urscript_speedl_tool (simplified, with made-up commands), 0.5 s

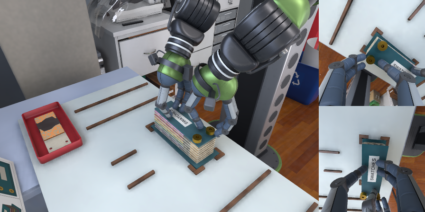R 26 346 449, 0 100 0, 69 0 72, 20, tips 0 -19 146, 12 18 147, -12 18 146. L 105 348 385, 2 100 0, -92 2 38, 27, tips 0 22 145, 12 -22 146, -12 -22 147. Base. Camera 446, -2 60 80, 100 3 0

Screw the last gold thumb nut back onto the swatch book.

right: speedl(in_tool([0.000, 0.000, 0.000, 0.00, 0.00, 0.00]), a=5)
right: rq_move(215)
right: set_thumb([0.000, 0.000, 0.000])
right: set_index([0.000, 0.000, 0.000])
right: set_middle([0.000, 0.000, 0.000])
left: speedl(in_tool([0.002, 0.003, 0.003, 0.00, -0.02, -0.70]), a=5)
left: rq_move(200)
left: set_thumb([0.000, 0.000, 0.000])
left: set_index([0.000, 0.000, 0.000])
left: set_middle([0.000, 0.000, 0.000])
set_base([0.000, 0.000, 0.000])
